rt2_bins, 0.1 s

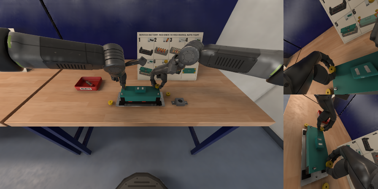R 562 -85 83, 0 0 -100, 62 78 0, 17, tips 15 31 124, 24 62 125, 6 63 125, -9 41 58, -21 40 53. L 562 102 83, 0 0 -100, -97 -23 0, 17, tips 16 -31 124, 24 -64 125, 5 -62 125, -10 -41 58, -21 -40 53. Base. Head 0 36. Camera 165 1 413, 70 0 -71, 0 -100 0

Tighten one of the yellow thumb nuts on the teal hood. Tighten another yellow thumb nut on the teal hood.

0 128 128 128 128 128 99 250 128 128 128 128 128 128 128 128 128 128 129 127 128 129 127 128 128 128 129 128 98 249 128 128 128 128 128 128 128 128 128 128 128 128 128 127 127 128 128 128 128 128
